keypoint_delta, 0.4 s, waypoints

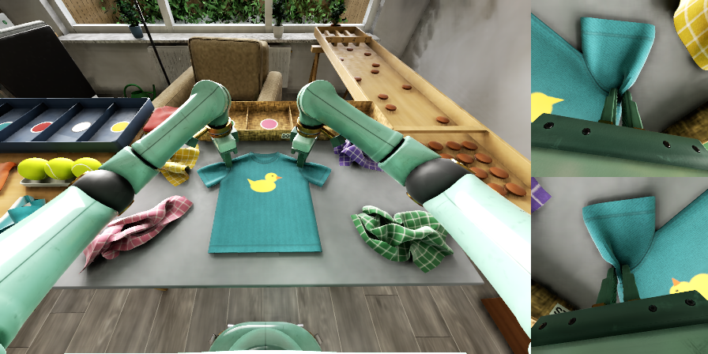R 117 421 397, 0 100 0, -47 0 -88, 11. L -123 421 397, 1 100 0, -48 1 88, 10. Base. Head 0 52. Camera 1205, 0 78 62, 100 0 0

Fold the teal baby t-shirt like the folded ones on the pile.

R500503501499499495504499503 L500504500500499497495500506 B500500500 E500500
